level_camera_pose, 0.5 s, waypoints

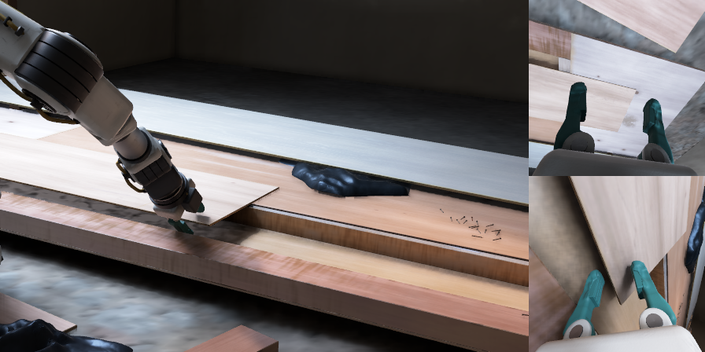R -107 516 1484, 33 70 63, 33 -71 62, 35. L -821 280 1733, 0 100 0, -89 0 46, 72. Camera 607, 1 28 96, 100 -5 0
R473629621533570563533429562035 L295570683500600500411500546072

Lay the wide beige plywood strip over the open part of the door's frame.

R473629621533571563533429562000
